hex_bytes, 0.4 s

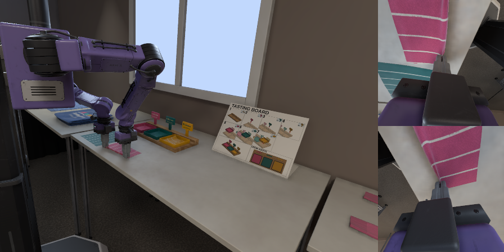R -274 457 946, 0 100 0, 67 0 75, 2. L -416 454 1046, 0 100 0, -67 0 -74, 2. Base. Camera 473, 2 29 96, 100 -8 0

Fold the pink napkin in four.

7FC7EA7F66F48117E7FEA7FC81A8069117F97E5FB7800800800
